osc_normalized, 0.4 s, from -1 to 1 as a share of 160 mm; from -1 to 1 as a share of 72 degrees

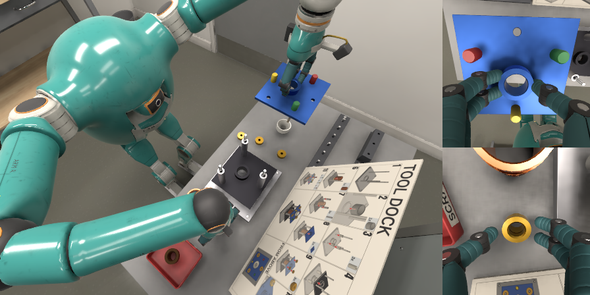R 553 -152 38, 1 1 -100, 11 99 1, 47, tips 0 -32 145, 12 31 147, -12 31 147. L 521 201 258, 0 0 -100, 0 -100 0, 34, tips 0 27 145, 12 -25 146, -12 -24 145. Base. Camera 626 -185 634, -32 34 -88, 79 61 -6

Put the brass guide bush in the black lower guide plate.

[0.002, -0.002, -0.026, 0.000, 0.000, 0.000, 0.26, 0.000, 0.000, 0.000, 0.000, 0.000, 0.000, 0.000, 0.000, 0.000, 0.000, 0.000, 0.000, 0.000, 0.000, 0.000, 0.70, 0.000, 0.000, 0.000, 0.000, 0.000, 0.000, 0.000, 0.000, 0.000, 0.000, 0.000, 0.000]
